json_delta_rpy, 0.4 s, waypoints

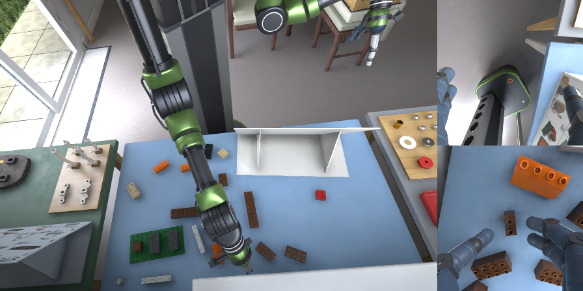R 559 -342 45, 0 0 -100, -100 9 0, 39, tips 0 -29 145, 12 28 146, -12 28 146. L 328 441 252, 0 0 -100, 82 -58 0, 126, tips 0 75 145, 12 -74 147, -12 -74 147. Base. Camera 634 -374 863, -46 24 -86, 60 79 -10

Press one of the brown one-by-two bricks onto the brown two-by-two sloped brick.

{"right": {"position": {"x": -1.8, "y": 0.7, "z": -24.1}, "rotation": {"roll": 0.2, "pitch": 0.0, "yaw": 0.0}, "thumb": {"thumb_x": 0.0, "thumb_y": -0.2, "thumb_z": 0.0}, "index": {"index_x": 0.0, "index_y": 0.1, "index_z": -0.1}, "middle": {"middle_x": 0.0, "middle_y": 0.8, "middle_z": 0.0}}, "left": {"position": {"x": 0.0, "y": -0.1, "z": 0.0}}}
